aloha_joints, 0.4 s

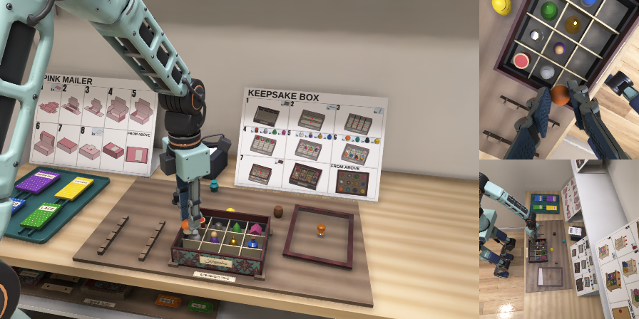R joints 13 23 8 114 -5 42 32, 464 -47 114, 1 0 -100, -56 -83 0, 27. Torso joints 355. Base. Camera -121 -385 626, 82 31 -48, 36 -93 2
[0.230, 0.407, 0.144, 1.994, -0.085, 0.739, 0.563, 0.20, 0.355, 0.000, 0.000, 0.000]

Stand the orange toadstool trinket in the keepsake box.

[0.272, 0.430, 0.167, 2.049, -0.108, 0.670, 0.571, 0.16, 0.355, 0.000, 0.000, 0.000]
